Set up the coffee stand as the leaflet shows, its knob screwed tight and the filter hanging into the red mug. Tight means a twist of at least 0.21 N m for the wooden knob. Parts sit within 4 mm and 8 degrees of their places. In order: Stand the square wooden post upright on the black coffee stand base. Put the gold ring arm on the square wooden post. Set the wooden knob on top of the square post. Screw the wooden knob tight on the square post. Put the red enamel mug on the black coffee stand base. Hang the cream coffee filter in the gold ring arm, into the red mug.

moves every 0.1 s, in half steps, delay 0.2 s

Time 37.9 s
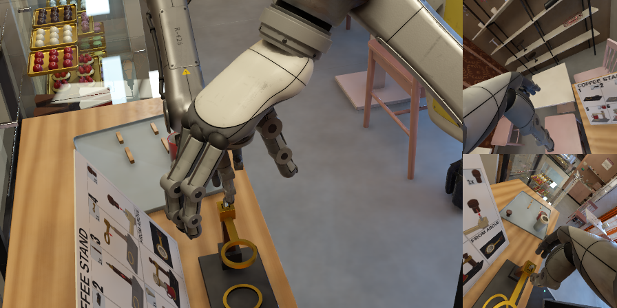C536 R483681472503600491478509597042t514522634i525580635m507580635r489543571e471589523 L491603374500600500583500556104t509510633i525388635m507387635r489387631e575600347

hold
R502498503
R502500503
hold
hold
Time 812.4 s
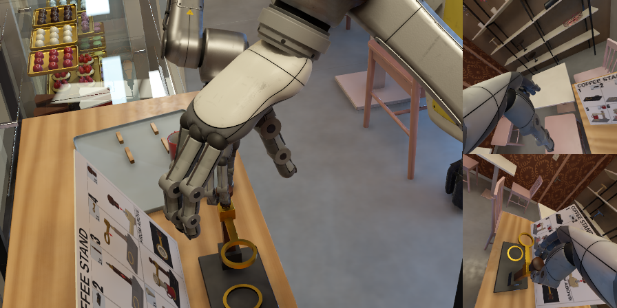C536 R483680471500600500473500404034t515526634i525575635m507576635r489544571e485583568 L491603374500600500583500556104t509510633i525388635m507387635r489387631e575600347

hold
Rt500503500i500499500m500497500
Rt501505500i500497500m500496500
Rm500496500
Rt501504500i500497500m500496500
Rt500499500i500497500m500496500
hold
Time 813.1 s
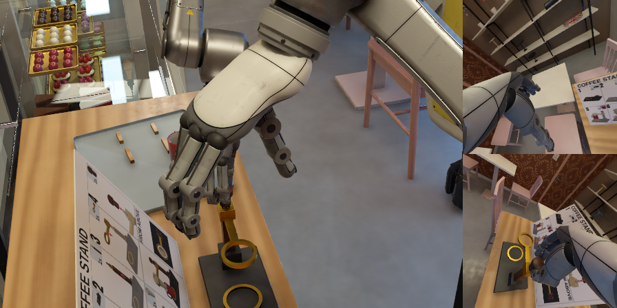C536 R483680471500600500473500404028t515529634i525573635m507573635r489544571e485583568 L491603375500600500583500556104t509510633i525388635m507387635r489387631e575600347

Ri500497501m500501500
Rt500504499i500501500m500499499
Rt501510498i500499499m500496498r500500498
Rt501512498i500497499m500494499r500500497
Rt501511498r500500497
Rt500504499i500499500m500497499r500500499
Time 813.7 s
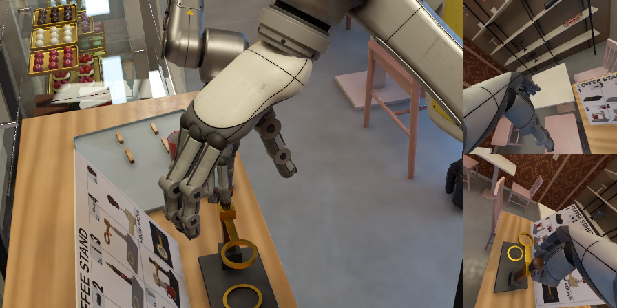C536 R483680471500600500473500404024t515530634i525571635m507570635r489544570e485583568 L491603375500600500583500556104t509510633i525388635m507387635r489387631e575600347

Rt500499500i500501500m500500499r500500502
Rt500498500m500501499
Ri500502500m500501500
Rt500499500m500502500
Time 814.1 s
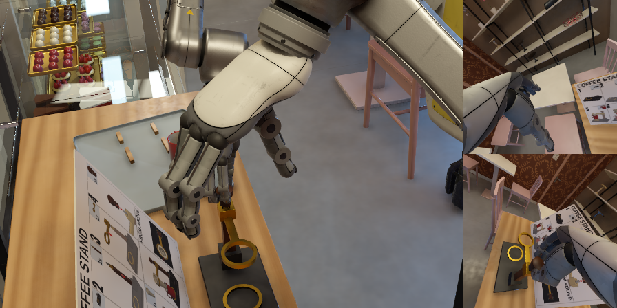C536 R483680471500600500473500404025t515529634i526571635m507570635r489544569e485583568 L491603374500600500583500556104t509510633i525388635m507387635r489387631e575600347

Rt500499500i500502500m500502500
Rt500497500i500502500m500503500
hold
Ri500502500m500503500r500500501
Ri500502500
Ri500502500
Rt500499500
hold
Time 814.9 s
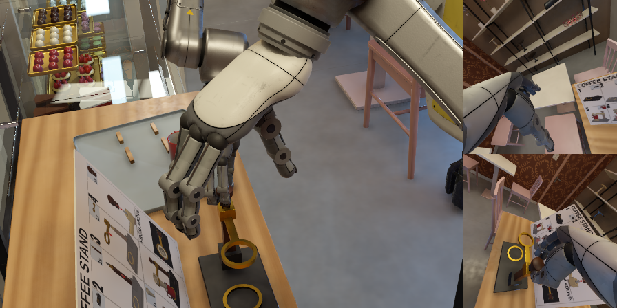C536 R483680471500600500473500404034t514526634i526575635m507576635r489544571e485583568 L491603374500600500583500556104t509510633i525388635m507387635r489387631e575600347

hold
Rt501503500i500498500m500498500
Rt501504500i500497500m500496500
Rt501504500i500497500
Rt501504500i500497500m500496500
Ri500497500m500496500
Rt500498500i500497500
